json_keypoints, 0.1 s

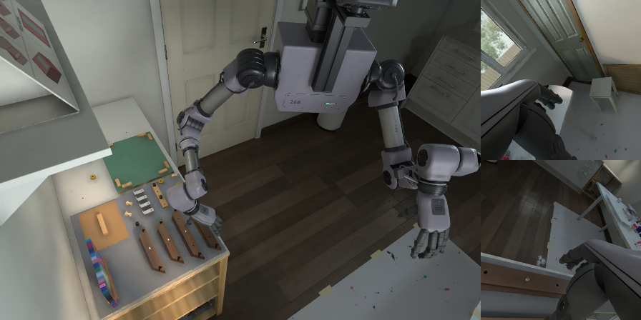R 303 -373 96, 7 -15 -99, -12 98 -16, 96, tips 15 -12 123, 26 105 124, 5 106 125, -16 106 122, -40 102 103. L 520 209 436, 0 0 -100, -100 0 0, 96, tips 15 12 123, 26 -105 124, 5 -106 125, -16 -106 122, -40 -102 103. Base. Camera 911 -323 1142, -67 8 -73, 3 100 8
{"right": {"points": [293.9, -355.1, 214.6, 309.6, -430.0, 105.4, 296.0, -316.2, 87.1], "thumb": [15.1, -12.0, 123.1], "index": [25.9, 105.5, 124.4], "middle": [5.0, 106.3, 125.3], "ring": [-16.1, 106.3, 121.7], "little": [-39.7, 102.1, 103.1]}, "left": {"points": [519.8, 208.6, 556.2, 461.9, 208.6, 436.2, 577.9, 208.6, 436.2], "thumb": [15.0, 12.0, 123.1], "index": [25.9, -105.4, 124.4], "middle": [5.0, -106.2, 125.3], "ring": [-16.1, -106.3, 121.7], "little": [-39.7, -102.0, 103.2]}, "base": [0.0, 0.0, 0.000]}

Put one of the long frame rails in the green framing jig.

{"right": {"points": [280.3, -365.2, 227.2, 301.5, -430.0, 112.7, 267.5, -319.5, 102.7], "thumb": [15.0, -11.9, 123.1], "index": [25.9, 105.4, 124.4], "middle": [5.0, 106.2, 125.3], "ring": [-16.1, 106.2, 121.8], "little": [-39.7, 102.0, 103.2]}, "left": {"points": [519.8, 208.7, 556.2, 461.8, 208.7, 436.2, 577.8, 208.7, 436.2]}, "base": [0.0, 0.1, 0.000]}
